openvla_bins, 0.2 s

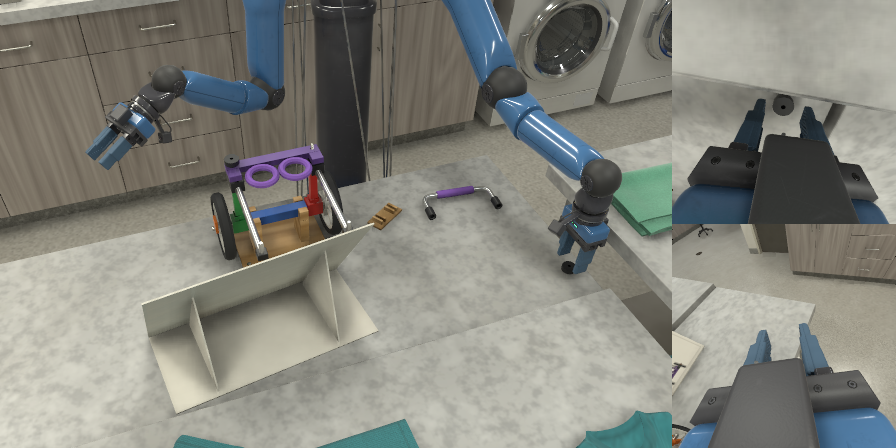R -505 -143 1404, -61 77 -20, -74 -46 49, 40. L 513 75 1422, 0 73 68, 33 64 -69, 48. Base. Camera 1062, 0 -73 -68

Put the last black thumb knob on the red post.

128 128 128 128 128 128 109 128 135 134 129 128 128 119 128 128 128
